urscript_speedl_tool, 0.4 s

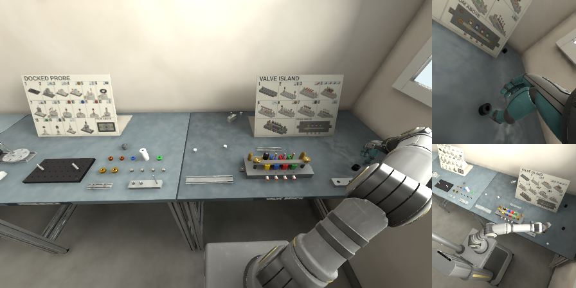R 599 484 417, 0 100 1, 48 -1 88, 39, tips 13 14 104, 17 65 105, 4 66 105. Base. Camera 551, 0 69 72, 100 0 0

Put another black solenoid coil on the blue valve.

speedl(in_tool([-0.002, -0.005, 0.024, 0.00, 0.00, 0.00]), a=5)
rq_move(131)
set_thumb([0.000, 0.000, 0.000])
set_index([0.000, 0.000, 0.000])
set_middle([0.000, 0.000, 0.000])
set_base([0.000, 0.000, 0.000])
